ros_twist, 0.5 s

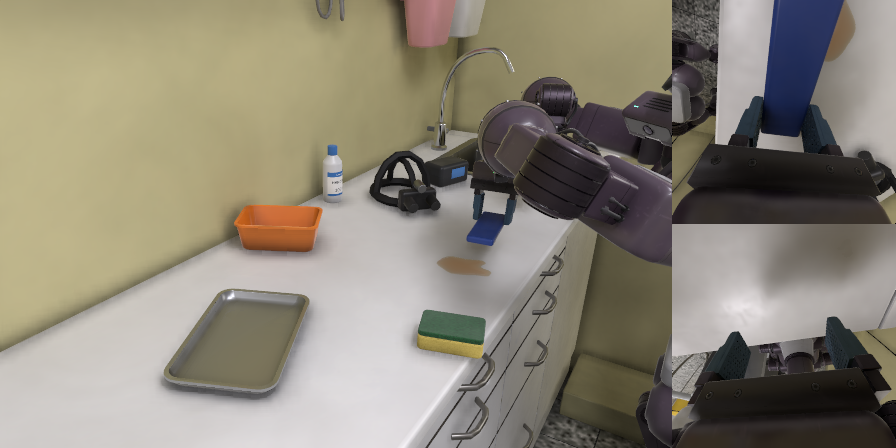R 560 0 948, 0 0 -100, 0 -100 0, 94. L 580 281 936, -3 20 -98, 99 13 0, 49. Camera 260 1326 1358, 51 -77 -39, -83 -55 0

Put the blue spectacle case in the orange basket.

right_twist: {linear: {x: 0.000, y: 0.000, z: 0.000}, angular: {x: 0.00, y: 0.00, z: 0.00}}
right_gripper: {position: 0.094}
left_twist: {linear: {x: 0.013, y: 0.008, z: 0.016}, angular: {x: -0.01, y: 0.00, z: 0.00}}
left_gripper: {position: 0.038}
